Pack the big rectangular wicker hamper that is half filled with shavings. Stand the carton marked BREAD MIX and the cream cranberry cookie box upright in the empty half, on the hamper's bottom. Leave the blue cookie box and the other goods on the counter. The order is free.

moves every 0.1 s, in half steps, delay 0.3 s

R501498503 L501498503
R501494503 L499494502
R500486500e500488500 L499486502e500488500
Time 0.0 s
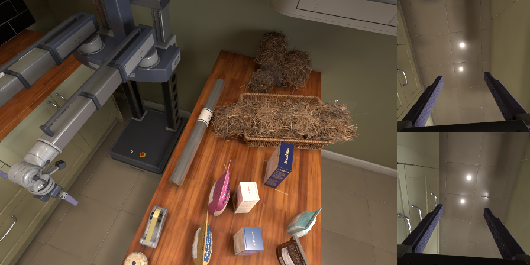C555 R296710341500600500595500468080e304647365 L376710314500600500595500468080e384647338

R500474500e500476500 L500474500e500476500
R501462503e500464500 L502462501e500464500
R501450503e501458503 L501450503e502458501
R501442503e500456500 L501442503e499456502
R499440502e500454500 L499440502e500454500
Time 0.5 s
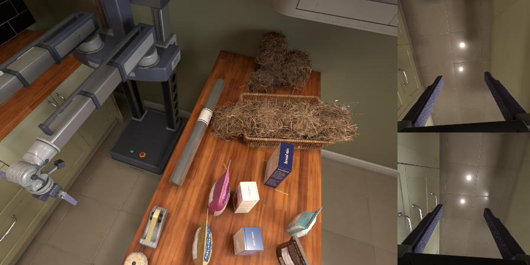C555 R296707341500600500595500468080e304643365 L376707314500600500595500468080e384643338

R499438502e500456500 L499438502e500456500
R500440500e500454500 L499440502e500454500
R502438501e500456500 L501438503e500456500
R501440503e502454501 L501440503e500454500
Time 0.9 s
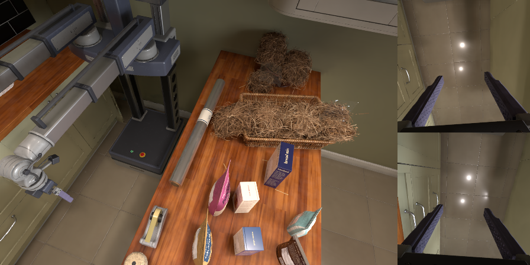C555 R296697341500600500595500468080e304633365 L376697314500600500595500468080e384633338

R501438503e499454502 L502438501e500454500
R501440503e500456500 L502440501e500456500
R499438502e500454500 L501438503e500454500
R499438502e500456500 L499438502e499456502
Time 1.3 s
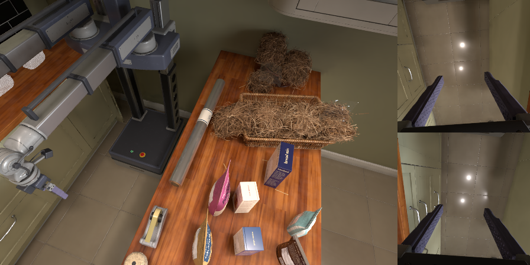C555 R296687341500600500595500468080e304623365 L376687314500600500595500468080e384623338

R499440502e500456500 L499440502e500456500
R501440503e500454500 L499440502e500454500
R501440503e500456500 L501440503e500456500
R502442501e500456500 L501442503e500456500
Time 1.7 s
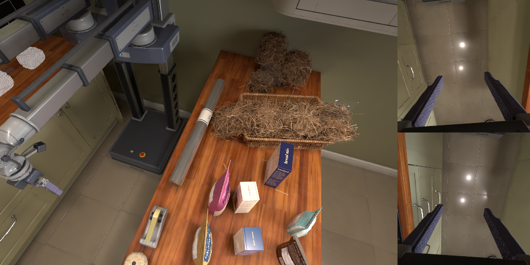C555 R296677341500600500595500468080e304613365 L376677314500600500595500468080e384613338

R502450501e500456500 L501450503e500456500
R501464503e500466500 L499464502e500466500
R501482503 L500482500
R499496502
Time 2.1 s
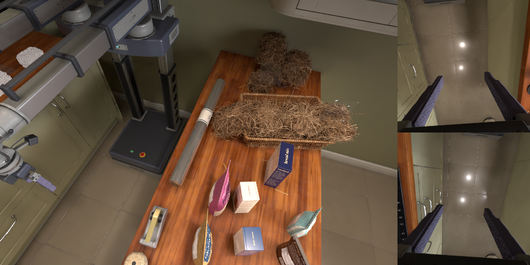C555 R296668341500600500595500468080e304605365 L376668314500600500595500468080e384605338

hold
hold
hold
L501496503
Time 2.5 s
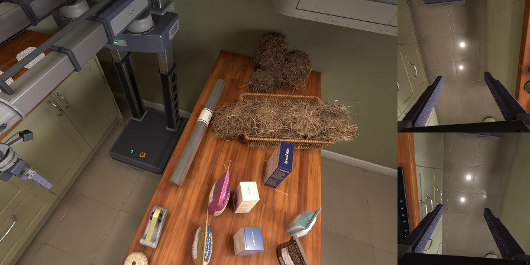C555 R296664341500600500595500468080e304601365 L376664314500600500595500468080e384601338

L509496499
L523496493500498500500
L542496482
L563496475500496500500
L585498467500494500500
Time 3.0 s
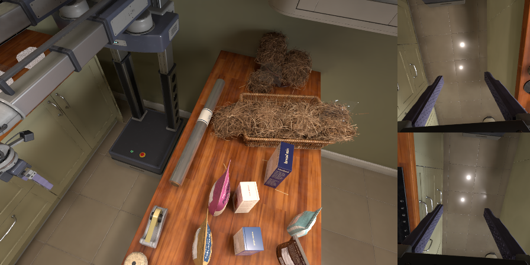C555 R296664341500600500595500468080e304601365 L377664313500600500595500468080e385601338

L606496461500492500500
L624496457500492500500
L643496457498492499500
L661496460498490499500
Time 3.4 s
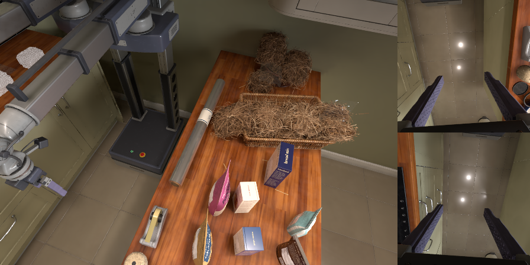C555 R296664341500600500595500468080e304601365 L392664307500600500596500472080e396601332

L675496467500490500500
L690496472500488500500
L697496483500488500500
L702496493499488497500
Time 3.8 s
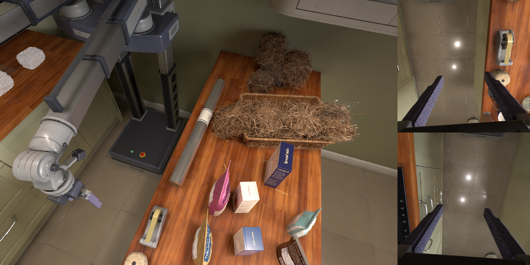C555 R296664341500600500595500468080e304601365 L429664297500600500598501479080e430601322

L707496503499488497500
L706496515501488498500
L702496527500488500500
L694496537498490499500
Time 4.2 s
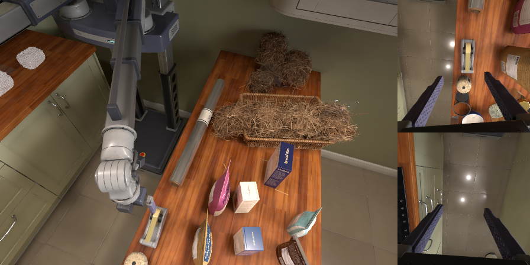C555 R296664341500600500595500468080e304601365 L466664294500600500599500487080e457601319

L681496545499490497500
L667496549501490498500
L651496552501490498500
L630496552501492498500
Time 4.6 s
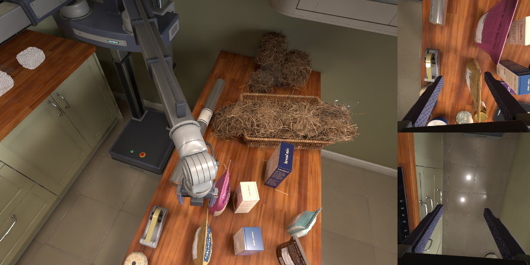C555 R296664341500600500595500468080e304601365 L508664300499600500600501495080e496601323

L613496548501494498500
L591496543500496500500
L566496535500496500500
L544496525
